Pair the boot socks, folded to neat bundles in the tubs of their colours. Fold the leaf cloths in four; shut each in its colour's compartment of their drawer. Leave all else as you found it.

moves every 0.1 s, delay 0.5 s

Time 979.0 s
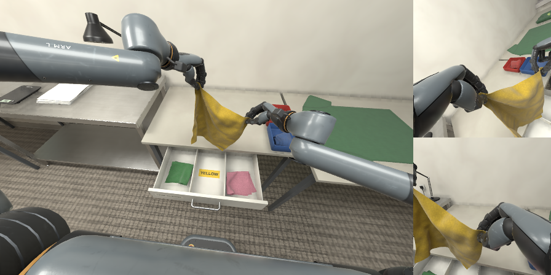C550 R541589346441576525522485596000t516543621i524555624m506553623r486543556e626557244 L491562360517597516447523418000t518455621i524442624m506448623r486457556e395509282 E506550

R508498500499500485500 L502528493498487496500e504508511
R505500501499500487500 L501528494498489496500
R503505501499500489500 L500528494498493498500
R502509501499500491500 L499526496499496499500
R501511501499500493500 L499524497499497499500
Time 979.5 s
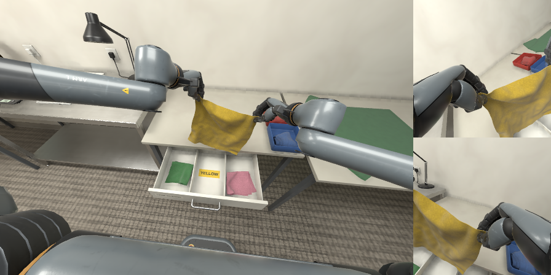C550 R548587346460589523516481597000t516543621i524555624m506553623r486543556e626548245 L492572357521597516472521406000t518456621i524443624m506448623r486457556e394514285 E506550

R501510500499500495500 L500520498
R501509500500500496500 L500515498499499500500
R500506500500500497500 L500509499500499500500
L500504499
hold
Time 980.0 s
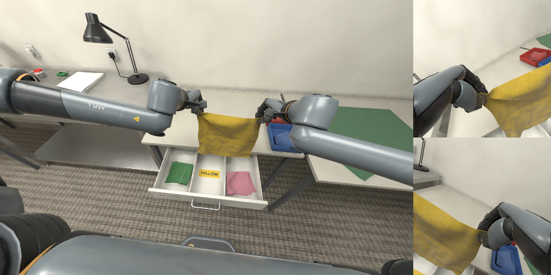C550 R551590346480595522511480597000t516543621i524555624m506553623r486543556e625549250 L492587354523596516487520403000t518455621i524443624m506448623r486457556e396519290 E506550

hold
hold
hold
hold
hold
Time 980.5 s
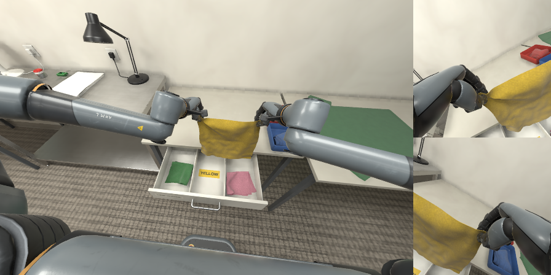C550 R551593346485597521510480598000t516543621i524555624m506553623r486543556e624551252 L492593353523596516489519402000t518455621i524443624m506448623r486457556e396523293 E506550

hold
hold
hold
hold
hold
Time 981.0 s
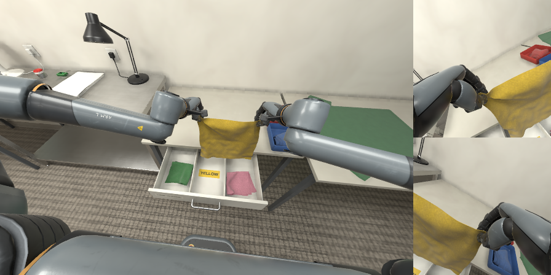C550 R551593346485597521510480598000t516543621i524555624m506553623r486543556e624551252 L492593353523596516489519402000t518455621i524443624m506448623r486457556e396523293 E506550

hold
hold
hold
hold
hold
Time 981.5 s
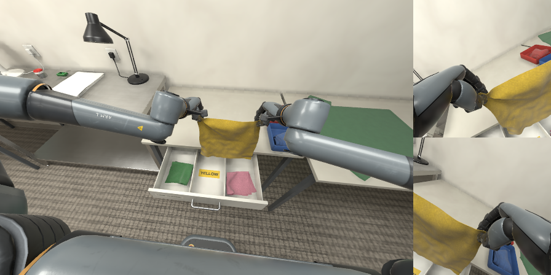C550 R551593346485597521510480598000t516543621i524555624m506553623r486543556e624551252 L492593353523596516489519402000t518455621i524443624m506448623r486457556e396523293 E506550

hold
hold
hold
hold
hold
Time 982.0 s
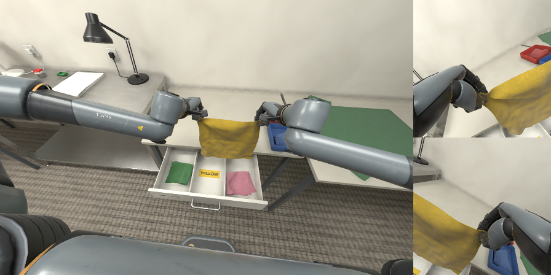C550 R551593346485597521510480598000t516543621i524555624m506553623r486543556e624551252 L492593353523596516489519402000t518455621i524443624m506448623r486457556e396523293 E506550

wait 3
B501500500
B509500500
B523500500
B538500500
B548500501
B552500501
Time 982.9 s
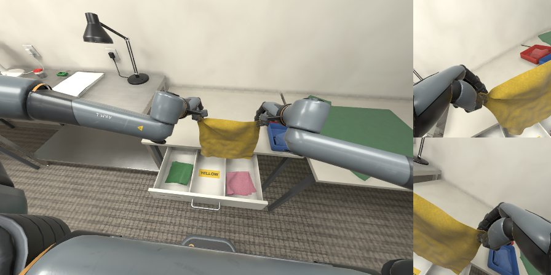C550 R551593346485597521510480598000t516543621i524555624m506553623r486543556e624551252 L492593353523596516489519402000t518455621i524443624m506448623r486457556e396523293 E506550

B550500501
B542500500
B528500500
hold
hold
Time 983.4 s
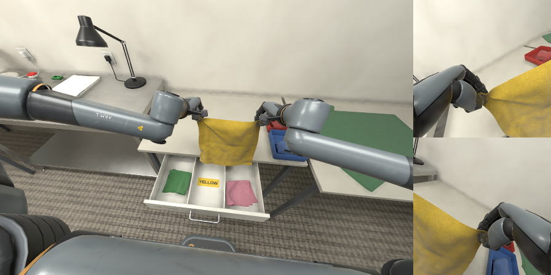C550 R551593346485597521510480597000t516543621i524555624m506553623r486543556e624551249 L492593353523596516489519402000t518455621i524443624m506448623r486457556e396523290 E506550

hold
hold
hold
hold
hold
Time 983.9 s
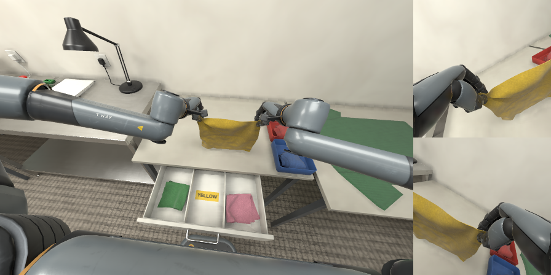C550 R551593346485597520510481598000t516543621i524555624m506553623r486543556e624551251 L492593353523596515489518402000t518455621i524443624m506448623r486457556e396523291 E506550

hold
hold
L500499499
hold
hold
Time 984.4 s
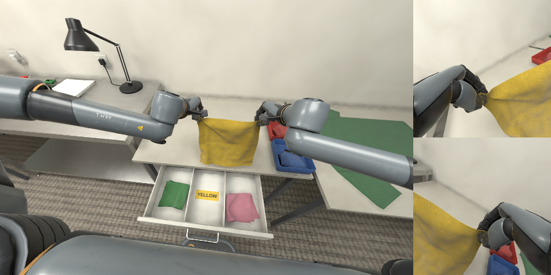C550 R551593346485597521510481598000t516543621i524555624m506553623r486543556e624551251 L492593353523596516489519402000t518455621i524443624m506448623r486457556e396523292 E506550

hold
hold
hold
hold
hold
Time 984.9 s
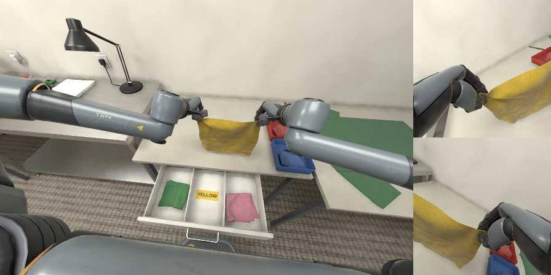C550 R551593346485597521510480598000t516543621i524555624m506553623r486543556e624551252 L492593353523596516489519402000t518455621i524443624m506448623r486457556e396523293 E506550

hold
hold
hold
hold
hold
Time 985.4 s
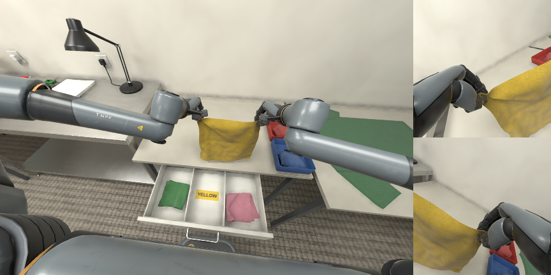C550 R551593347485597521510480598000t516543621i524555624m506553623r486543556e624551252 L492593353523596516489519402000t518455621i524443624m506448623r486457556e396523293 E506550

hold
hold
hold
hold
hold
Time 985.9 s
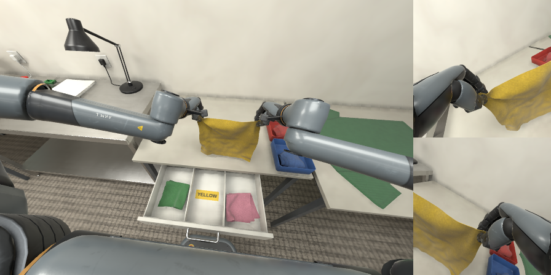C550 R551593347485597521510480598000t516543621i524555624m506553623r486543556e624551252 L492593353523596516489519402000t518455621i524443624m506448623r486457556e396523293 E506550

hold
hold
hold
hold
hold
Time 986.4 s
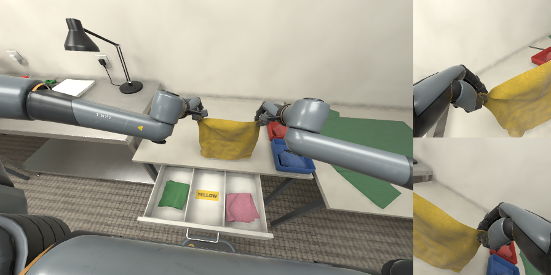C550 R551593346485597521510480598000t516543621i524555624m506553623r486543556e624551252 L492593353523596516489519402000t518455621i524443624m506448623r486457556e396523293 E506550

hold
hold
hold
hold
hold
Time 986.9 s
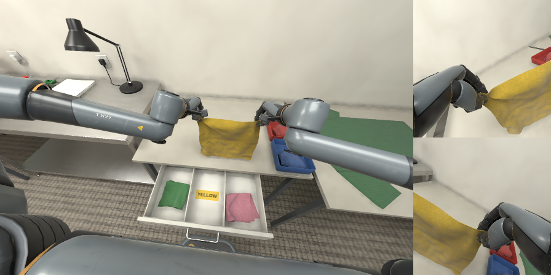C550 R551593346485597521510480598000t516543621i524555624m506553623r486543556e624551252 L492593353523596516489519402000t518455621i524443624m506448623r486457556e396523293 E506550

hold
hold
R500505500501500500500 L499503500
R500510500 L499507500501500500500
R500515501502501500500 L499510502502500500500
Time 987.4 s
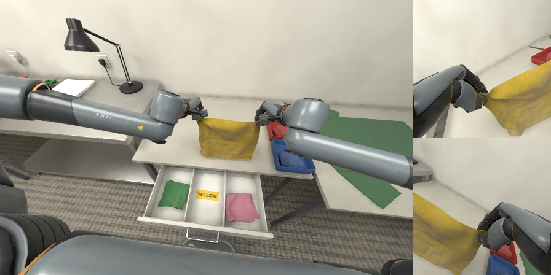C550 R551593346485597521510480598000t516543621i524555624m506553623r486543556e624551252 L492593353523596516489519402000t518455621i524443624m506448623r486457556e396523293 E506550

R500516503503501500500 L498512503503500500500
R501516504503501500500 L498512504
R501514505502501499500 L498511505502500499500
R501511507502501499500 L499509507502500499500
R501508511502501500500 L499508511502499500500
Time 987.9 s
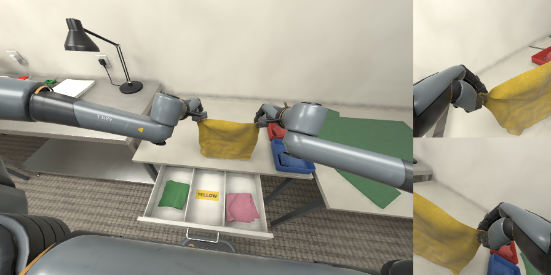C550 R551596347485596522511479597000t516543621i524555624m506553623r486543556e624553252 L492595353523596517489520403000t518455621i524443624m506448623r486457556e396524293 E506550

R501507514502501500500 L501507515502500500500
R502507517502501500500 L502508517502500500500
R501506519502501500500 L502507518502500499500e506504507
R501506519502500500500 L501507518502500499500e507504507
R501506517502500500500 L501507517502500500500
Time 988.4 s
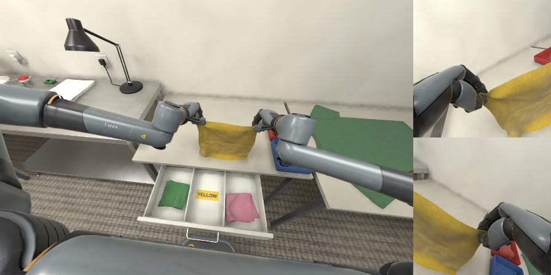C550 R551603350486595527512475596000t516543621i524555624m506553623r486543556e623559253 L491600357523595521489524404000t518455621i524443624m506448623r486457556e397529295 E506550

R502507516502501499500 L501508516502500500500
R502508516 L502507516
R502508515502500500500 L501508515501500500500
R502508515e495505507 L501508515502500500500
R502509515501500500500e495504508 L502508514
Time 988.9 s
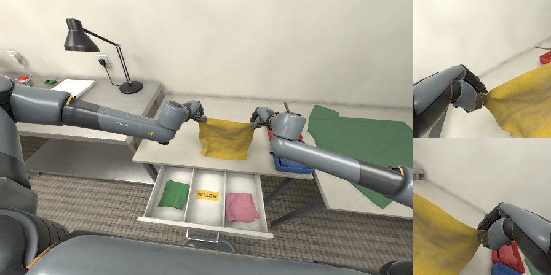C550 R552607359487594530513472595000t516543621i524555624m506553623r486543556e620565257 L492605366524594524489527404000t518455621i524443624m506448623r486457556e400532298 E506550

R502508515 L501509514
R501509513501500500500 L501510514501500500500
R501509512 L501508513
R501508511501500500500 L501507511501500499500e505504504
R501505509 L500505508
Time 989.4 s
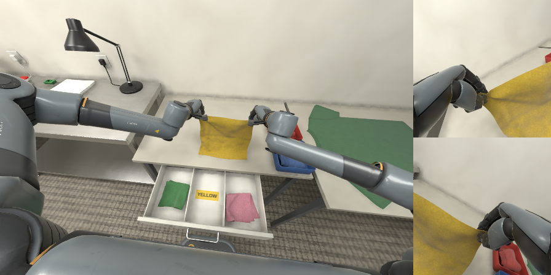C550 R553611368487594532514469594000t516543621i524555624m506553623r486543556e617569261 L493609375524593527489530405000t518455621i524443624m506448623r486457556e403536302 E506550

R500504506501500500500 L501504506501500500500
hold
hold
hold
hold
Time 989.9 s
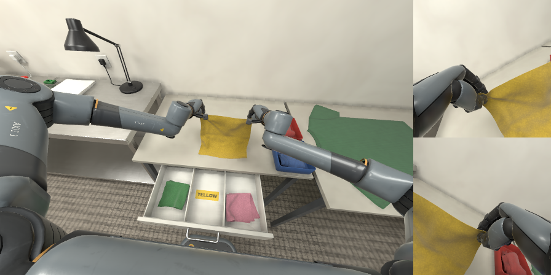C550 R554616375487593534514468594000t516543621i524555624m506553623r486543556e614572265 L493613382524593528489531406000t518455621i524443624m506448623r486457556e407540305 E506550

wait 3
R501503504501500500500 L500503504
R501506508 L501507508501500500500
R501511512501500500500 L502511512
R502513514502500499500 L503513515502500499500
R502515514502500499500 L502514516
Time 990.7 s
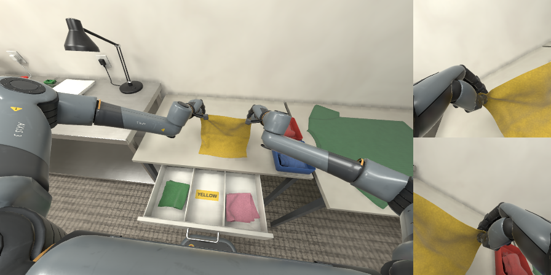C550 R554617376487593534514467594000t516543621i524555624m506553623r486543556e613573266 L493614383524593528489532406000t518455621i524443624m506448623r486457556e408541305 E506550

R502516513502501500500 L501515515502500500500
R502516511503501500500 L501516513503500500500
R502516511503500499500 L501517511e510516504
R502518511503500499500 L501518511503501499500e508516502
R502520510503500500500i499493498 L501520510503501499500
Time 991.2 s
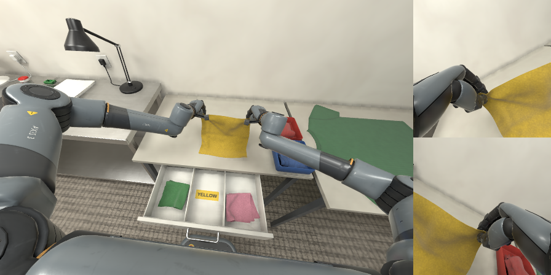C550 R555621382488592536513465593000t516543621i524555624m506553623r486543556e610576268 L494619389525592530489534406000t518456621i524443624m506448623r486457556e410545307 E506550

R502521509503500500500e489514501 L501522509503500500500
R501519507504500500500e489512500 L500519508504499500500
R500513499504500499500t502512495i499493497m500495498e493512495 L500513500504500499500
R499505491504500499500 L499506492504500499500
R498500482505500499500 L497501483505500499500
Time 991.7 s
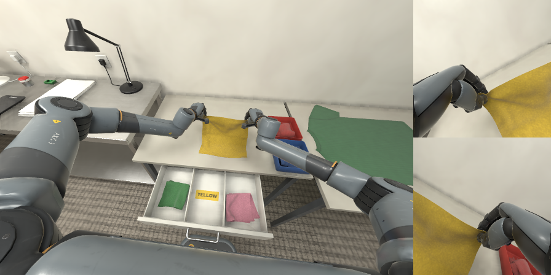C550 R556631388489591540514461591000t516543622i524555624m506553623r486543556e604582270 L495628396525591534489538408000t518456621i524443624m506448623r486457556e415554309 E506550

R497500476505500500500 L496501476505500500500
R497503477505500500500 L497504476505500500500
R498506482504500499500 L498507480504500499500
R498511485504500499500e501509486 L499512483503500499500e495508495
R498513486504500500500e499510486 L498515484503500499500
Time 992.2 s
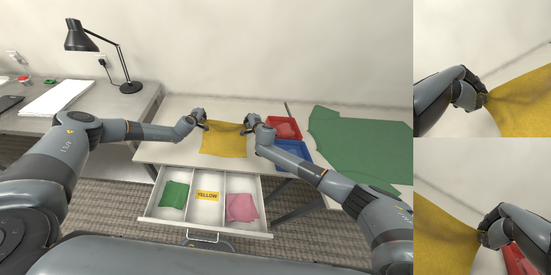C550 R556638388490588547513455588000t516543622i524554624m506553623r486543556e600589268 L495636396526588540489544411000t518456621i524443624m506448623r486457556e417563307 E506550

R498515486503500500500 L498517484503500500500
R498514486502500500500 L499516483503500500500
R499514486502500500500 L499515484503500500500
R499514486503500500500 L498515485503500500500
R498515486503500500500 L498516485502500499500
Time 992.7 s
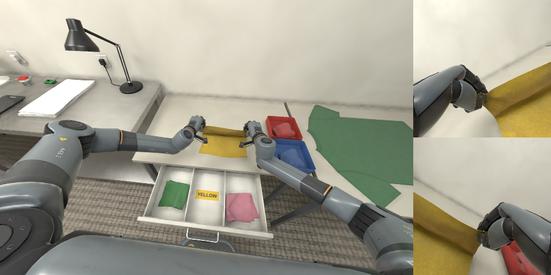C550 R554641378491584554512447584000t516542622i524554624m506553623r486543556e602595258 L494639385527584547490551414000t518456621i524443624m506448623r486457556e411567304 E506550

R498515485502500499500 L498516485502500499500
R498513485502500500500 L498515486e501508497
R498513485 L498514486501500500500e502506498
R499512487501500500500 L499513486501500500500
R499511489 L499512487501500500500
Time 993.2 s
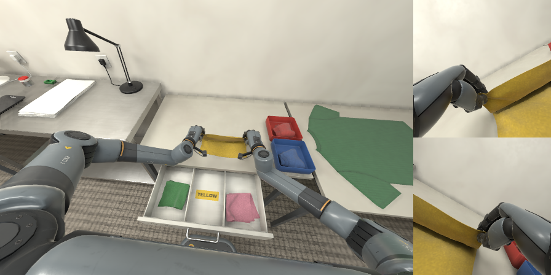C550 R554648370492581558512443581000t516542622i524554624m506553623r486543556e600601251 L493648377527581551490555417000t518456621i524443624m506448623r486457556e410574301 E506550

R499508491 L499509489
R499506493 L499506493
L500504496
R500501499
hold
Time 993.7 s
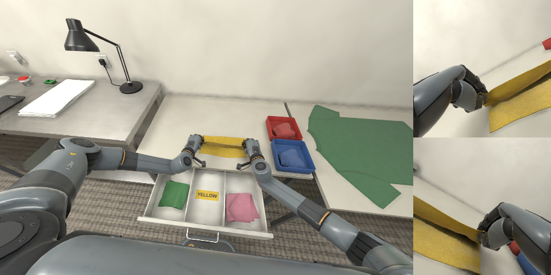C550 R553655363492580560512441580000t516542622i524554624m506553623r486543556e599604244 L492656369528580553490558419000t518456621i524443624m506448623r486457556e410578298 E506550

hold
hold
R500500500501500500500
L499499500
hold
R500499500
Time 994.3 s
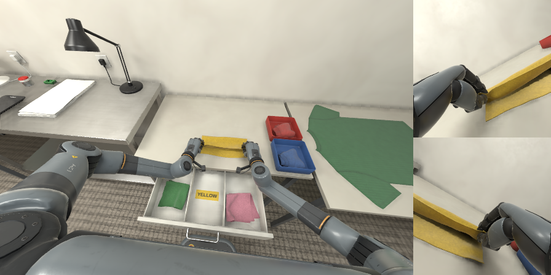C550 R552658361492580560512441580000t516542622i524554624m506553623r486543556e599605242 L492658366528580554490558419000t518456621i524443624m506448623r486457556e410581297 E506550

hold
hold
hold
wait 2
R500502497502500499500 L500502498503500500500
R499504494505500499500 L499504495506500500500
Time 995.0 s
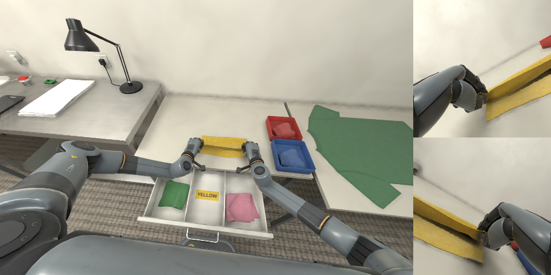C550 R552657361492579561512440579000t516542622i524554624m506553623r486543556e599605242 L491658366528580554490558419000t518456621i524443624m506448623r486457556e410580297 E506550

R499505492506500499500 L499505493507500500500
R499505492506500499500 L499505493506500499500
R499505492506500499500 L500506494506500499500
R499505493505499500500 L499505495506500500500
R500503496503499500500 L500503496504500500500
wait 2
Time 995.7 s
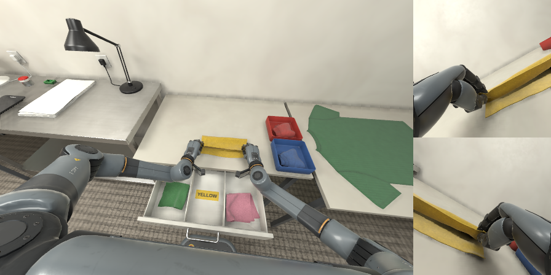C550 R552659358493575566511435575000t516542622i524554624m506553623r486543556e598606241 L491659364528575560491564424000t518456621i524443624m506448623r486457556e411583296 E506550

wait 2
R500499499 L499499500t501489496r500500501
R500498499t502506498i500497499m500499499r500499503 L499497500t500495498i500505498m500501499r500501503
R500498499t501494501i501506501m500507501r500500506 Lt499508501i500497500m500492501r500501505
R500498499501501500500t501488502i501510501m500511502r500498509 L500497500t499514502i501493500m500488501r500503507
Rt500487502i501509501m500511502 Lt499516502i501493500m500488501r500502507
Rt500491501m500506501r500499504 Lt500510501m500494501r500501505
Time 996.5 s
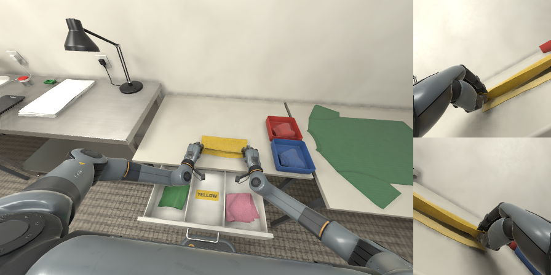C550 R552660356493571570510430571000t516542622i524554624m506553623r486543556e598606240 L491661363528571565491569428000t518456621i524443624m506448623r486457556e413586294 E506550

Rt500497500i500501500m500501500r500500502 Lt500504501
Li500500501
Lt500499500i500501500
Li500501500
L500500499
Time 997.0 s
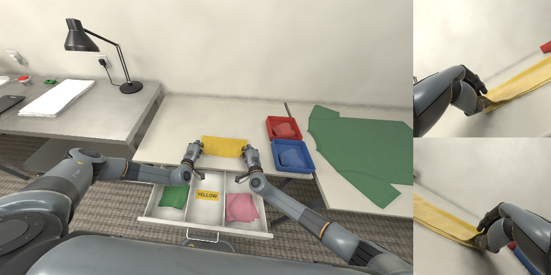C550 R552659356494570571511430570014t517533623i525563625m506563624r487541565e598606240 L491659363528571565491569428013t517467623i525437624m506438624r487460564e412586294 E506550

R500500498 L499500497
R499500495 L499500495500500499500r500500501
R499499492 L499499492
R499499490 L499499490e497497500
R499499489 L499499489
R499500490499499500500 L499499489499500500500
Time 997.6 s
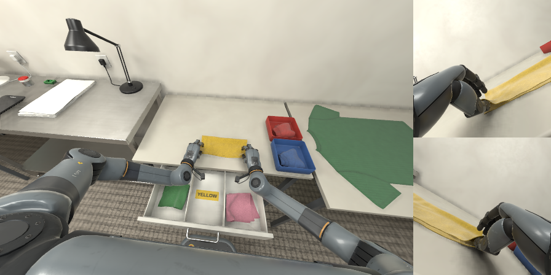C550 R552660356494570571511430570018t517530623i525564625m506564624r487541567e598606240 L491660363528571565491569428018t517470623i525436625m506436625r487460566e412586294 E506550

R499500491 L499500490
R499500492500500500500 L499499491
R499499494 L499499493
R500499495 L499500495
hold
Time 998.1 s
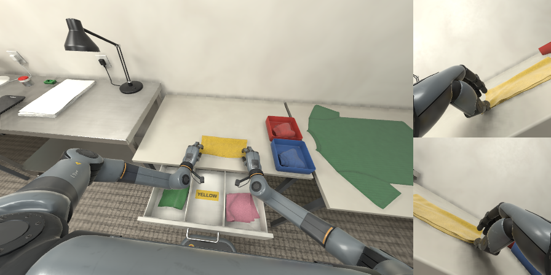C550 R551659351494570571511430571018t517530623i525564625m506564624r487541567e599605237 L490659358529571565491569428018t517470623i525436625m506436625r487460567e410585294 E506550

hold
L500500500
hold
R499499500499500500500t500499500i500501500m500501500 L499499500t500501500i500499500m500499500
R500495499496500501500 L499494499498500501500
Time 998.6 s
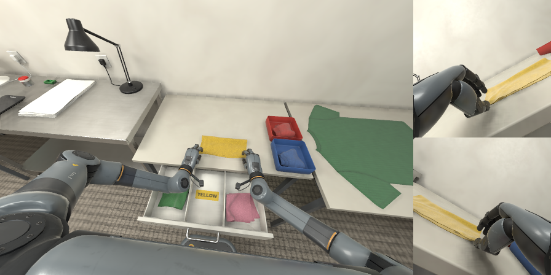C550 R551659347494571570510430571018t517530623i525564625m506564624r487541567e601605234 L490659354529571564492569428018t517470623i525436625m506436625r487460567e408585292 E506550

R500489497493500501500t500497500i500503500m500503500 L498489499495500501500t500503500i500497500m500498500
R500483496489500501500 L496484498491500502500
R499479496486500501500t500497500i500503500m500503500e510492495 L494480497489501502500t500503500i500497500m500498500
R499479498485499501500t500498500 L493479498489501502500m500498500
R499481500484498500500t500498500i500502500m500503500 L493482499489501503500t500502500i500498500m500498500e486474502
R499482502484497499500t500498500i500502500 L492483500490503504500e487472502
R498483503484496497500t500497500i500502500m500502500 L491484500490505504500t500502500i500498500m500498500
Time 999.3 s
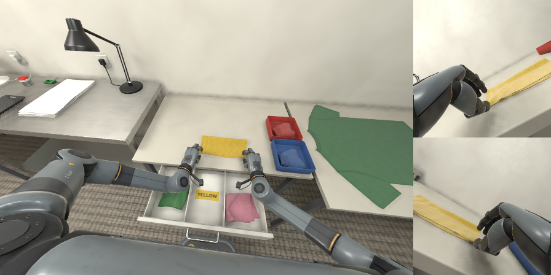C550 R551657347493574566511435575020t517529623i525565625m506565624r487541567e601604232 L489657354528574562491566425020t517471623i525435625m506435625r487460567e406583292 E506550

R498483504484496496500i500502500m500502500 L488485500490505504500i500499500
R498484505484496496500t500497500i500502500m500502500 L486486500490505504500i500499500
R498486505484495497500i500502500m500502500 L485487500490505504500t500501500
R498487506485495497500t500498500i500503500m500502500 L486488501490505503500t500501500i500499500m500499500
R498491506486495496500t500498500m500502500 L487489501491505503500
